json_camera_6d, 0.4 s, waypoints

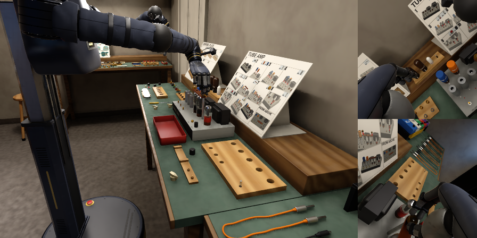R 109 -120 986, 4 96 28, 30 26 -92, 11, tips 16 33 124, 24 59 126, 5 59 125, -10 43 56, -22 42 51. L -16 -350 1205, 0 92 38, -100 2 -6, 96, tips 15 12 123, 21 -106 124, 4 -106 125, -13 -107 122, -28 -104 102. Base. Camera 450, 0 -92 -38
{"right": {"position": [0.109, -0.120, 0.986], "rotation": [0.954, -0.119, 0.274, 0.296, 0.258, -0.920], "gripper": 0.011, "thumb": [0.016, 0.033, 0.124], "index": [0.024, 0.059, 0.126], "middle": [0.005, 0.059, 0.125], "ring": [-0.010, 0.043, 0.056], "little": [-0.022, 0.042, 0.051]}, "left": {"position": [-0.016, -0.350, 1.205], "rotation": [0.060, 0.381, -0.923, -0.998, 0.022, -0.055], "gripper": 0.096, "thumb": [0.015, 0.012, 0.123], "index": [0.021, -0.106, 0.124], "middle": [0.004, -0.106, 0.125], "ring": [-0.013, -0.107, 0.122], "little": [-0.028, -0.104, 0.102]}, "base": [0.000, 0.000, 0.000]}

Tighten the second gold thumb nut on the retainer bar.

{"right": {"position": [0.107, -0.118, 0.986], "rotation": [0.955, -0.112, 0.274, 0.295, 0.263, -0.919], "gripper": 0.023, "thumb": [0.016, 0.026, 0.124], "index": [0.024, 0.067, 0.125], "middle": [0.005, 0.066, 0.125], "ring": [-0.010, 0.042, 0.057], "little": [-0.022, 0.042, 0.052]}, "left": {"position": [-0.017, -0.351, 1.204], "rotation": [0.060, 0.382, -0.922, -0.998, 0.023, -0.055], "gripper": 0.096, "thumb": [0.015, 0.012, 0.123], "index": [0.021, -0.106, 0.124], "middle": [0.004, -0.106, 0.125], "ring": [-0.013, -0.107, 0.122], "little": [-0.028, -0.104, 0.102]}, "base": [0.000, 0.000, 0.000]}
